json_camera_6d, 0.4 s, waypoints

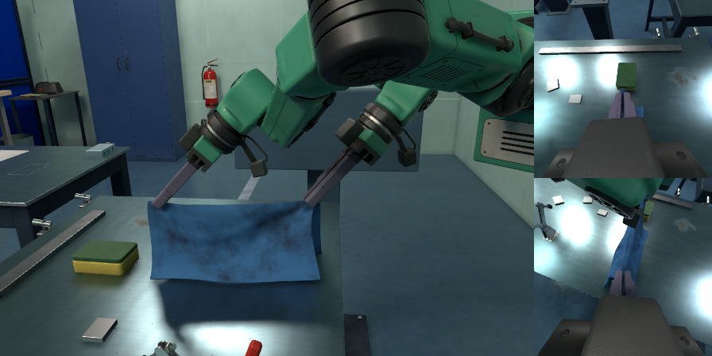R 74 31 663, -66 74 13, -15 -30 94, 4. L -173 35 672, -68 69 26, 4 -32 95, 3. Camera 373, -3 -95 -32
{"right": {"position": [0.074, 0.031, 0.663], "rotation": [-0.735, -0.603, -0.310, -0.149, -0.303, 0.941], "gripper": 0.004}, "left": {"position": [-0.173, 0.035, 0.672], "rotation": [-0.736, -0.649, -0.193, 0.036, -0.322, 0.946], "gripper": 0.003}}

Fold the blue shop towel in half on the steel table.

{"right": {"position": [0.070, -0.008, 0.678], "rotation": [-0.738, -0.607, -0.294, -0.119, -0.312, 0.943], "gripper": 0.000}, "left": {"position": [-0.175, -0.007, 0.694], "rotation": [-0.733, -0.658, -0.174, 0.062, -0.319, 0.946], "gripper": 0.000}}
